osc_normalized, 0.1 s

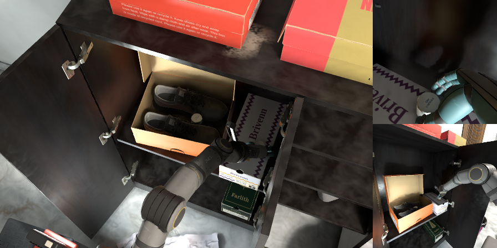R 651 -168 140, 57 5 -82, 8 -100 0, 52, tips 13 7 105, 18 71 105, 4 72 105. Camera 21 -247 1424, 43 23 -88, 38 -92 -6

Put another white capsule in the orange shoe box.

[-0.001, 0.001, -0.003, 0.000, 0.000, 0.000, -0.30, 0.000, 0.000, 0.000, 0.000, 0.000, 0.000, 0.000, 0.000, 0.000]
